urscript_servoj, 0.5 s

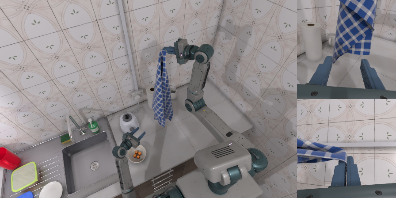R joints 92 -8 91 21 -106 -89, 664 -80 1697, 85 47 -24, 21 11 97, 2. L joints 16 22 116 81 -69 -39, 577 165 1167, 46 -86 -21, -88 -47 0, 50. Torso joints 857. Camera -10 277 2236, 60 -20 -77, -41 -91 -8
servoj([1.6000, -0.1450, 1.5799, 0.3606, -1.8437, -1.5523]) # right
rq_move(250) # right
servoj([0.2748, 0.3924, 2.0254, 1.4148, -1.2001, -0.6785]) # left
rq_move(139) # left
set_torso([0.857])

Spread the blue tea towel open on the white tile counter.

rq_move(255) # right
servoj([0.2746, 0.3881, 2.0256, 1.4109, -1.2018, -0.6789]) # left
